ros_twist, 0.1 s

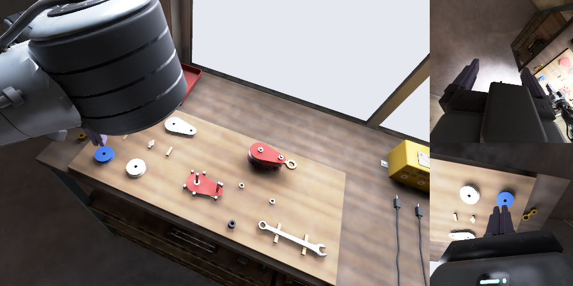R 289 -401 107, 0 0 -100, 9 100 0, 5. L 527 -7 349, 0 0 -100, 0 -100 0, 94. Camera -86 -631 632, 57 -10 -82, -5 -99 9

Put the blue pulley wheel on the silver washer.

right_twist: {linear: {x: 0.000, y: 0.000, z: 0.000}, angular: {x: 0.00, y: 0.00, z: 0.00}}
right_gripper: {position: 0.045}
left_twist: {linear: {x: 0.000, y: 0.000, z: 0.000}, angular: {x: 0.00, y: 0.00, z: 0.00}}
left_gripper: {position: 0.094}
